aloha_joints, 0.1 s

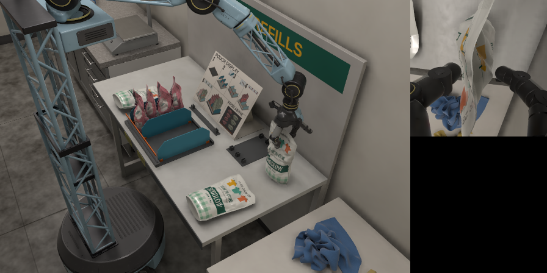R joints 43 85 -11 51 16 45 -56, 629 -634 213, 0 0 -100, 100 1 0, 46, tips 0 -36 176, 30 124 158, 0 33 178, -30 124 158. Torso joints 988. Camera -361 -1431 1301, 44 61 -66, 81 -59 0
[0.754, 1.485, -0.195, 0.897, 0.276, 0.783, -0.980, 0.30, 0.000, -0.036, 0.176, 0.030, 0.124, 0.158, 0.000, 0.033, 0.178, -0.030, 0.124, 0.158, 0.988]

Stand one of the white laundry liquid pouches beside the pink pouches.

[0.754, 1.484, -0.193, 0.902, 0.277, 0.777, -0.982, 0.29, 0.000, -0.034, 0.176, 0.030, 0.125, 0.157, 0.000, 0.033, 0.178, -0.030, 0.125, 0.157, 0.988]
